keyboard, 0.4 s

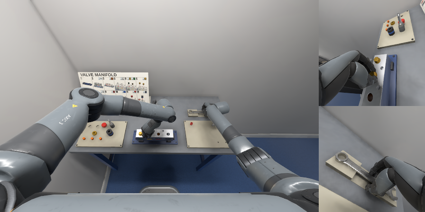R 351 746 526, 0 100 -1, 3 1 100, 25, tips 17 26 124, 25 67 125, 6 67 124, -13 40 66. L -65 679 328, 0 100 1, 78 -1 62, 12, tips 17 -33 123, 25 -60 124, 6 -62 124, -14 -43 56. Base. Head 0 52. Camera 752, 0 78 62, 100 0 0

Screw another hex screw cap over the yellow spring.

R> r6 x2 thumb 0 1 -1 L> r2 x12 thumb 0 8 2 index 0 -2 1 middle 0 -3 1
